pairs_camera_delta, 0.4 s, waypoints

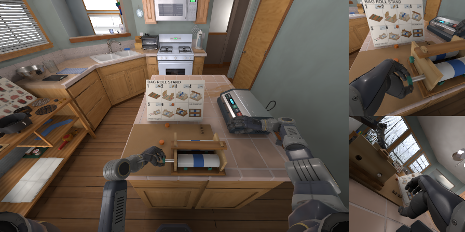R 347 81 687, -57 38 73, -79 -51 -35, 52, tips 15 13 124, 21 80 125, 4 80 125, -13 81 122, -27 83 110. L -59 223 583, 59 60 54, 0 66 -75, 21, tips 15 -28 124, 21 -68 126, 4 -62 125, -13 -59 122, -28 -61 110. Base. Head 0 41. Camera 1533, 0 -75 -66

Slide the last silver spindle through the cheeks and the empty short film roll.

R: position x=+0 y=+0 z=+0 grip=-1 thumb thumb_x=+0 thumb_y=+1 thumb_z=+0 index index_x=+0 index_y=+0 index_z=+0 middle middle_x=+0 middle_y=+0 middle_z=+0 ring ring_x=+0 ring_y=+0 ring_z=+0 little little_x=+0 little_y=+0 little_z=+0 | L: position x=+16 y=+0 z=+0 rotation rx=+0.0 ry=+0.2 rz=+0.0 grip=-15 thumb thumb_x=+1 thumb_y=-13 thumb_z=-4 index index_x=-1 index_y=+12 index_z=-3 middle middle_x=+0 middle_y=+2 middle_z=-1 ring ring_x=+0 ring_y=+0 ring_z=+0 | base forward=+0 left=+0 turn_left=+0.0 | head pan=+0.0 tilt=-0.1
